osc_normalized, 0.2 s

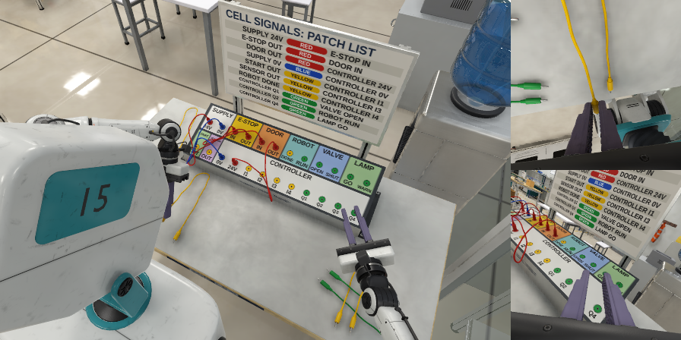R 571 -282 172, 85 50 -17, 52 -80 29, 23. L 365 226 78, -57 -17 -80, 11 -98 13, 11. Base. Camera 15 -272 981, 55 29 -79, 47 -88 0

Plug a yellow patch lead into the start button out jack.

[0.000, 0.000, 0.000, 0.000, 0.000, 0.000, 0.64, 0.097, 0.049, 0.120, -0.262, -0.171, 0.001, 1.00, 0.000, 0.000, 0.000]
